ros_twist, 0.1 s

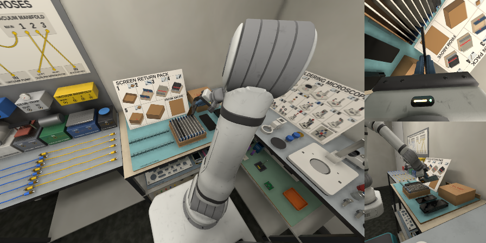R 492 -193 159, 65 32 -69, 38 65 66, 6. Base. Head -23 46. Camera -3 119 612, 64 -27 -72, -39 -92 0

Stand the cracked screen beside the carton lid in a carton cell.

twist: {linear: {x: -0.035, y: 0.085, z: 0.014}, angular: {x: -0.39, y: 0.41, z: 0.46}}
gripper: {position: 0.005}
cmd_vel: {linear: {x: 0.000, y: 0.000}, angular: {z: 0.00}}
head: {pan: 0.00, tilt: 0.00}
